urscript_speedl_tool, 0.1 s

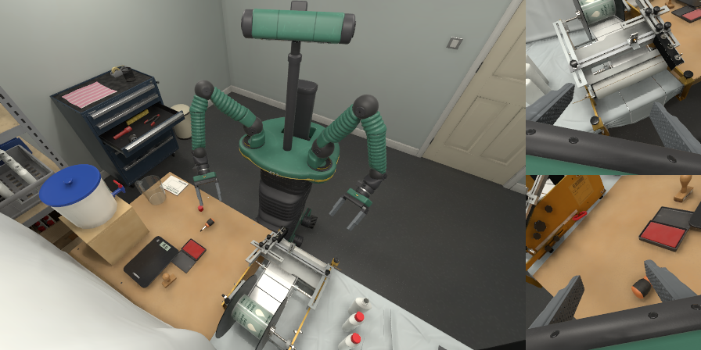R -279 1029 753, 24 63 -74, -97 13 -20, 89. L 339 953 588, -61 57 -54, -41 36 84, 110. Base. Camera 1326, -1 74 67, 100 1 0

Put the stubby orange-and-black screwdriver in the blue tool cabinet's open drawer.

speedl(in_tool([0.013, 0.078, 0.068, -0.47, -0.31, 0.50]), a=5) # right
rq_move(50) # right
speedl(in_tool([0.000, 0.000, 0.000, 0.00, 0.00, 0.00]), a=5) # left
rq_move(0) # left
set_base([0.000, 0.000, 0.00])
